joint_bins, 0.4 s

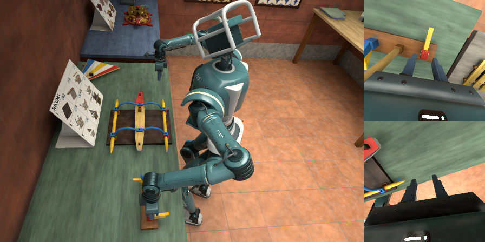R joints 80 54 -82 111 -96 92 -142, 429 -231 139, 0 -1 -100, 31 -95 1, 40. L joints 71 133 -99 118 -89 64 -170, 114 565 91, 0 0 -100, -45 89 0, 39. Torso joints 396. Base. Camera -71 985 1062, 18 -69 -70, -94 -34 9

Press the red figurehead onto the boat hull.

128 128 128 128 128 128 128 92 132 118 112 122 119 117 132 107 128 128 128 128
